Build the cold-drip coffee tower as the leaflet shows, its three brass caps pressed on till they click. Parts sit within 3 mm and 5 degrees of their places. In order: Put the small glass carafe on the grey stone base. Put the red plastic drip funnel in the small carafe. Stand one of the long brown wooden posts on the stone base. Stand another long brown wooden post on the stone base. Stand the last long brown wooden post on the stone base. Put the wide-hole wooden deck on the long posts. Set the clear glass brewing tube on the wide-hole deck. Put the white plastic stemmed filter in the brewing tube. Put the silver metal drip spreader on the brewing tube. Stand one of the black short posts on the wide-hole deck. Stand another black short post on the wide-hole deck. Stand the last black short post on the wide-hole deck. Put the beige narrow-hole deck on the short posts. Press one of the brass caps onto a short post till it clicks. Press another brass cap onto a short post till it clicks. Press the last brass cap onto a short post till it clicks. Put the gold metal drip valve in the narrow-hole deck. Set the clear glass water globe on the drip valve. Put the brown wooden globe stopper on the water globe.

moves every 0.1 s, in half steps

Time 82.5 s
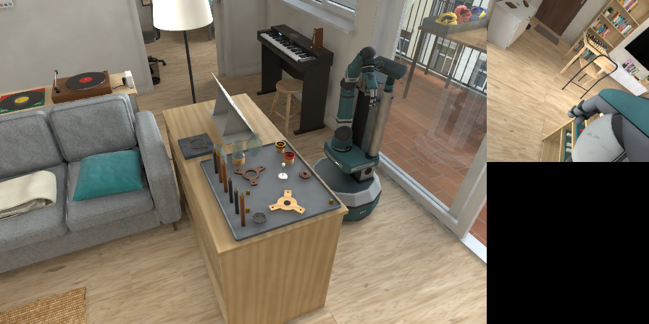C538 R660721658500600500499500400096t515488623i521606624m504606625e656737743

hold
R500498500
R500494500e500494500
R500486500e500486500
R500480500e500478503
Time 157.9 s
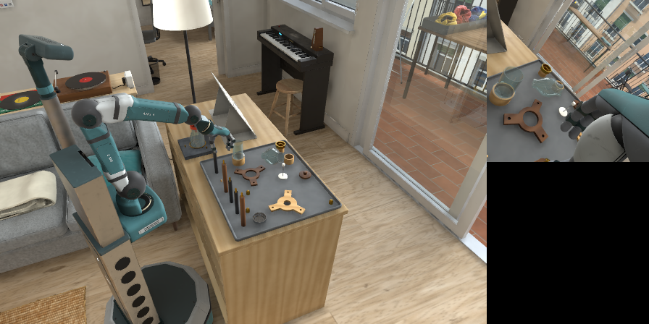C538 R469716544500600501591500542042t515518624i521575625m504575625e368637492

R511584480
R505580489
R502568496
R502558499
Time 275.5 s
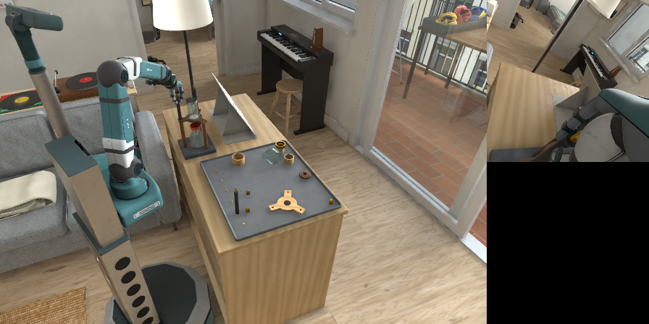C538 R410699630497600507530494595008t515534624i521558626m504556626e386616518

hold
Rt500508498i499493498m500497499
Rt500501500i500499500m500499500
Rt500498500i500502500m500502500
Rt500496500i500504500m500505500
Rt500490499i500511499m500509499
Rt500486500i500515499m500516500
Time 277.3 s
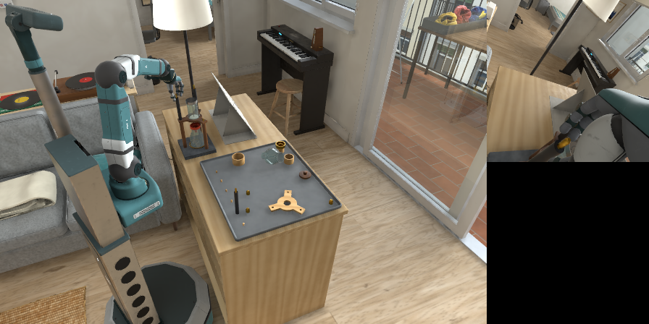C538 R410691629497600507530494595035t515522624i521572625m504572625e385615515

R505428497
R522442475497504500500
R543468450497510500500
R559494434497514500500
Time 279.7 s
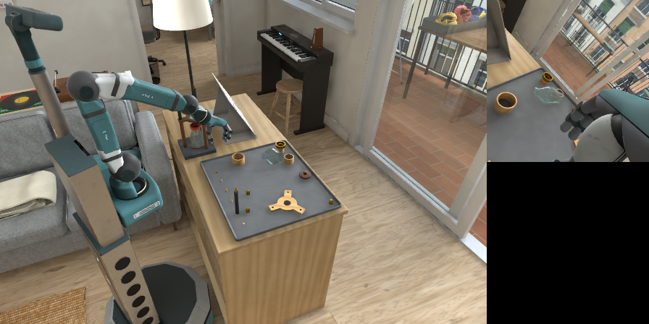C538 R467705546500600500589500545041t515519624i521575625m504575625e372614494

R541534405499528498500
R541532405499528498500
R543532404497526500500
R544532406497526500500
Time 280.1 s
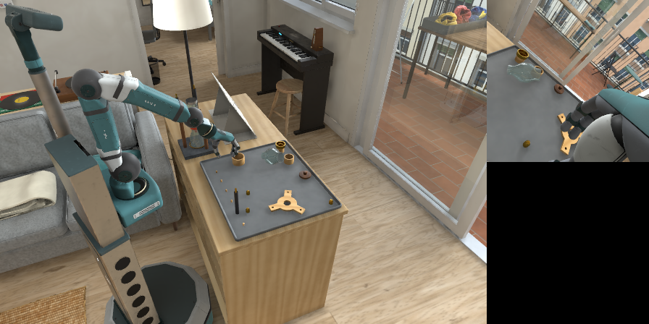C538 R475712528500600500596500526041t515519624i521575625m504575626e375614497

R541532408499526498500
R537538413499526498500
R533550421500522500500
R526568440498516501500
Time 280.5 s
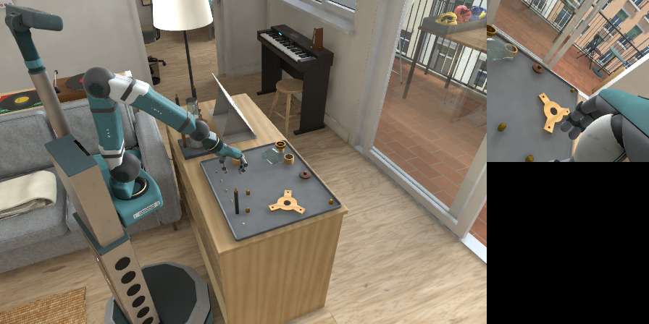C538 R482720512500600501600500509041t515519624i521575625m504575626e384614498

R516584460499510498500
R507586478
R500580490
R499568496
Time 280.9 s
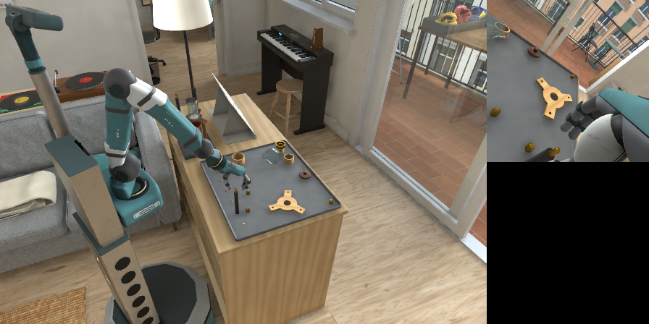C538 R484736507500600500600500505041t515519624i521575625m504575626e399616499

R499558498
R500544500
R500530500
R500514500
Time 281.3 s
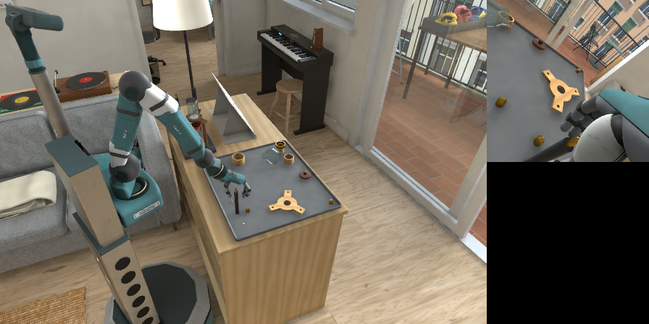C538 R484746507500600500600500505041t515519624i521575625m504575626e409618500

hold
R500500500
hold
Rt500505500i500495500m500495500
hold
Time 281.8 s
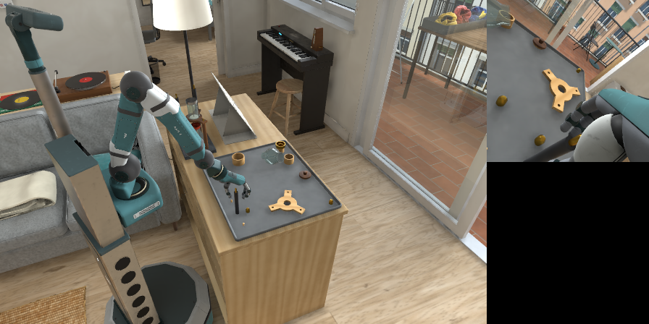C538 R484747507500600500600500505037t515521624i521573625m504573626e410619500

Rt500505500i500495500m500494500
Rt500504500i500495500m500494500
Rt500504500i500495500m500494500
Rt500504500i500495500m500494500
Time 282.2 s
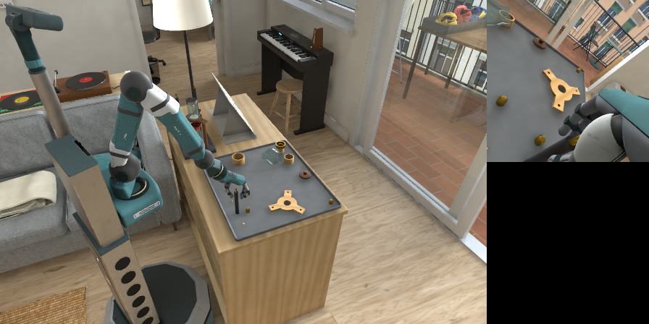C538 R484747507500600500600500505025t515526624i521567625m504566626e410619500

Rt500504500i500495500m500494500
Rt500504500i500495500m500494500
Rt500504500i500495500m500494500
Rt500504500i500495500m500494500
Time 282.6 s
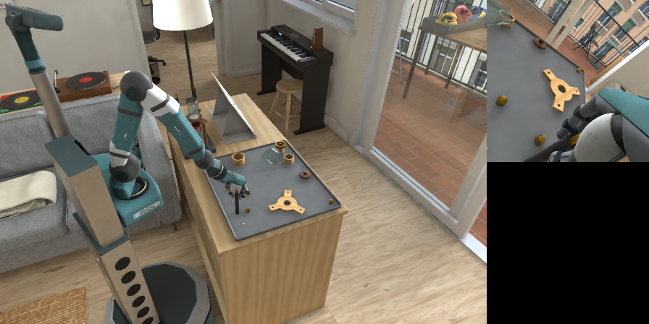C538 R484747507500600500600500505014t515530624i521561625m504559626e410619500

Rt500505500i500495500m500494500
Rt500505500i500495500m500494500
Rt500503499i500498499m500498499
Rt501510497i499494498m501497498
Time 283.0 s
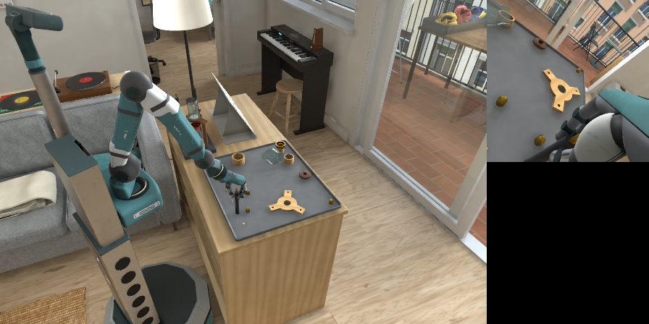C538 R484747507500600500600500505010t515531625i522558626m504555626e410618500

Rt502517494i499490496m501496497
Rt502519493i499489495m501494496
Rt502519494i499487495m500493497
R500498500t501518494
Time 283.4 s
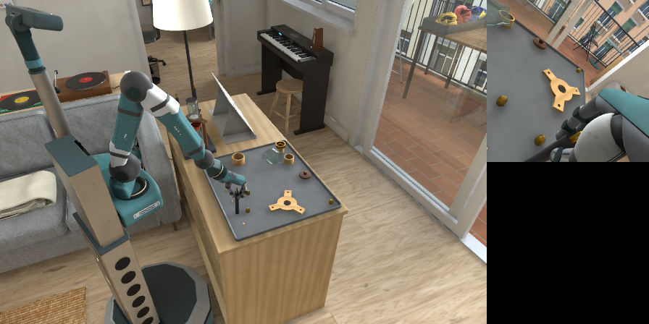C538 R484747507500600500600500505008t515534624i522558625m504555625e410619500

R500488500
R500474500
R500456500
R500444500
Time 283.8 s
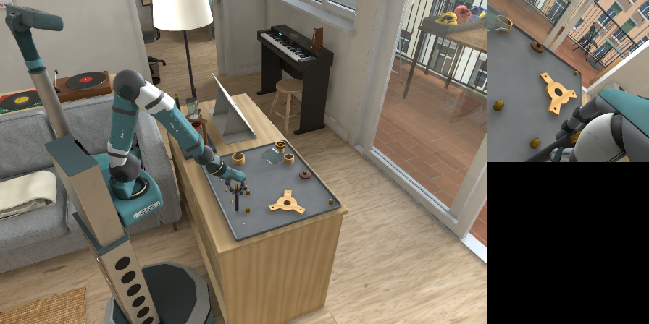C538 R484740507501600500600499505007t515534624i522558625m504554625e405617499

R500432503
R499424508500498500500
R492422527500492500500
R487424548500486500500
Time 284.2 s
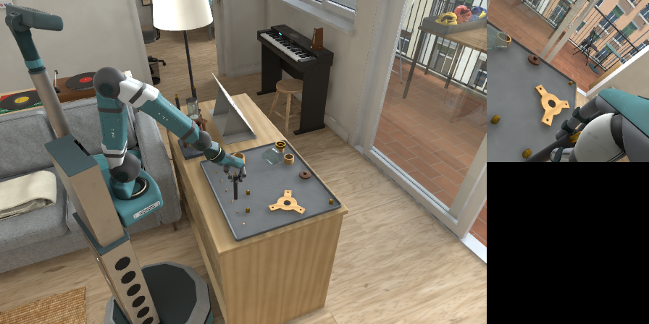C538 R483725511501600500600499509007t515534624i522558625m504554625e390614499

R479440568500480500500
R475458583501478502500
R474468592503476500500
R472470595503474500500
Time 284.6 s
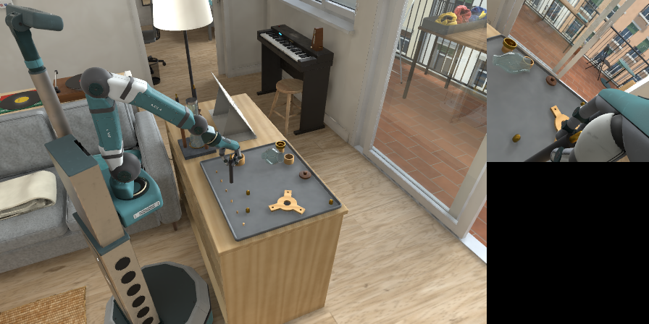C538 R478716527501600500597499524007t515534624i522558625m504554625e381614498

R470468597502474499500
R469468599503474500500
R471468601503476500500
R472468600503476500500
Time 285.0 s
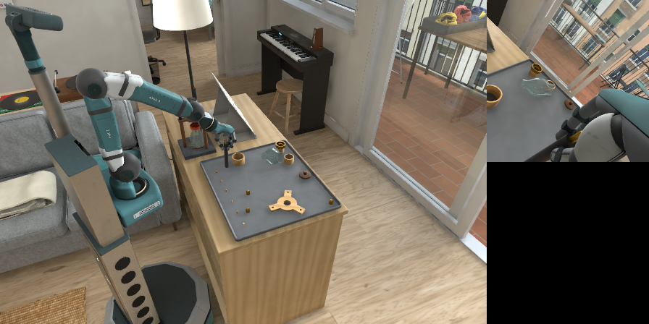C538 R473709545501600501591499541007t515534624i522558625m504554625e378614497

R468470598503476500500
R467470596504476499500
R464468596504476499500
R462466595503476500500
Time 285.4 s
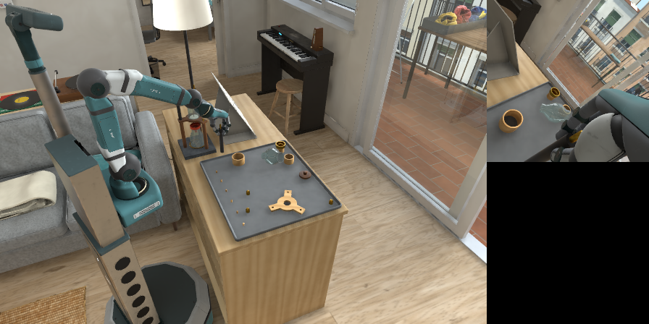C538 R467702564501600503583497556007t515534624i522558625m504554625e378614497

R462470595503476500500
R462474595503478500500
R459474595503478500500
R458472593503478500500
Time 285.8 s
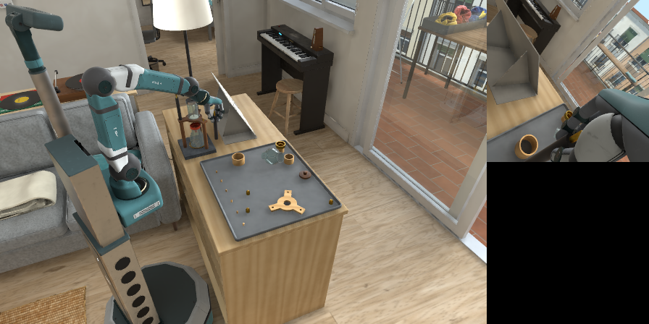C538 R460696582501600504573497568007t515534624i522558625m504554625e381614499

R456472594503480500500
R455472593503480500500
R454472591503480500500
R454472591503482500500
